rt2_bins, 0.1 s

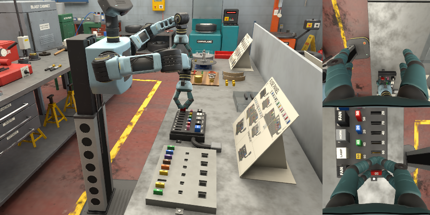R 400 -29 943, -5 -42 -90, -99 11 1, 0, tips 19 -4 129, 19 6 131, -19 19 130, -19 -19 130. L 381 310 1128, 0 0 -100, 99 -11 0, 112, tips 19 66 131, 19 -66 131, -19 -66 131, -19 66 131. Base. Camera 396 -1248 1473, -8 91 -40, 100 8 -1

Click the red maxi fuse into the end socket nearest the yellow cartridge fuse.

0 128 128 127 128 128 128 255 128 128 128 128 128 128 128 128 128 128 128 128 128 128 128 128 128 128 0 128 128 128 128 128 128 128 128 128 128 128 128 128 128 128
